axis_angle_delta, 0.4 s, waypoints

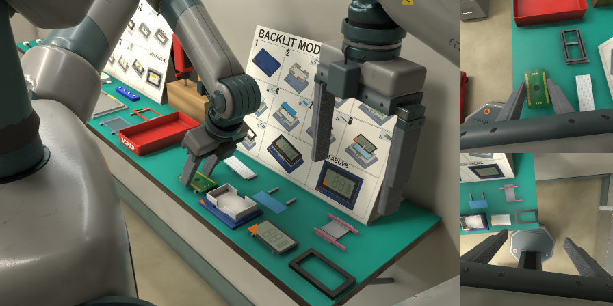R 442 14 229, 0 0 -100, 0 -100 0, 128. L 368 407 23, -14 48 -87, 96 28 0, 49. Camera 90 -356 550, 37 78 -50, 90 -43 -1

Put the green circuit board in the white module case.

right position: 0.0 0.0 0.0; rotation: 0.71 -0.70 0.04 0.1
left position: 0.3 -1.6 3.5; rotation: 0.32 0.92 -0.22 1.3; gripper: 4.0
